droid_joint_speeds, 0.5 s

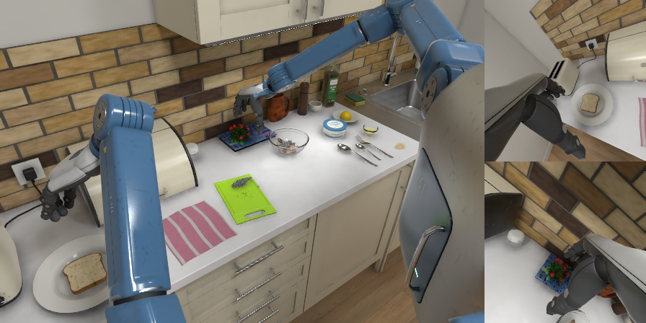R joints 6 101 -38 99 38 -35 87, 596 -821 1069, 11 -9 -99, 75 -65 14, 125, tips 22 -7 177, 30 138 180, 6 141 178, -18 141 173, -40 141 149. L joints 61 6 -50 93 23 -103 52, 801 -73 1230, 0 0 -100, -100 0 0, 136, tips 21 15 175, 30 -148 177, 6 -149 178, -18 -150 173, -40 -147 146. Torso joints 568. Camera 370 439 1765, 16 -80 -58, -98 -19 -2

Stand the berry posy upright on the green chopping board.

[0.08, -0.43, 0.32, -0.51, 0.23, -0.14, -0.69, 0.23, 0.000, 0.023, 0.001, 0.000, -0.014, 0.001, 0.000, -0.010, 0.000, 0.000, -0.012, 0.000, 0.001, -0.010, 0.005, 0.00, 0.01, 0.00, 0.01, 0.00, 0.00, 0.00, 0.00, 0.000, 0.000, 0.000, 0.000, 0.000, 0.000, 0.000, 0.000, 0.000, 0.000, 0.000, 0.000, 0.000, 0.000, 0.000, 0.001]
